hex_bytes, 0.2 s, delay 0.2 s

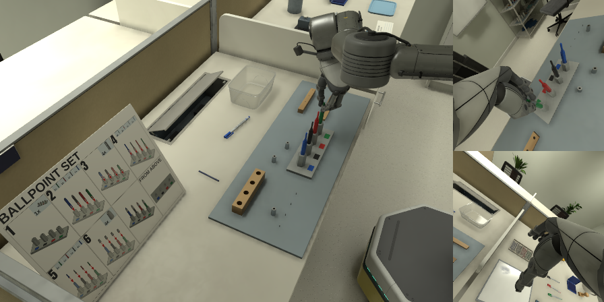R 478 448 1380, 0 100 0, -89 0 46, 104, tips 9 -10 133, 25 112 135, 7 113 135, -11 113 131. L 309 729 978, -8 99 13, -54 -15 83, 3, tips 17 -39 134, 26 -61 135, 6 -56 134, -11 -46 60. Base. Camera 865, 0 69 73, 100 -1 0

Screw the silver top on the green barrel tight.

8008008008008008000008008008008008008008008008008008008007FC8088018037FE80EF1B8008008008037F48037FF7ED80A800800800800800800
